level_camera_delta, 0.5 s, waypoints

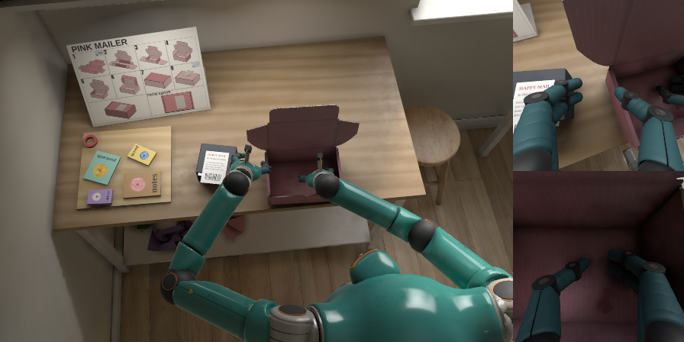R 153 1463 692, -6 84 55, 99 -1 12, 27, tips 0 -23 146, 12 21 146, -12 21 144. L -49 1359 691, 16 73 66, 97 1 -25, 46, tips 0 32 145, 12 -31 147, -12 -31 146. Base. Camera 2286, -2 90 44, 100 3 0

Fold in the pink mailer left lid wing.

R500514499498501502501t500500500i500500500m500502506 L442474555491541503502t500501500i500499500m500499500 B500500500
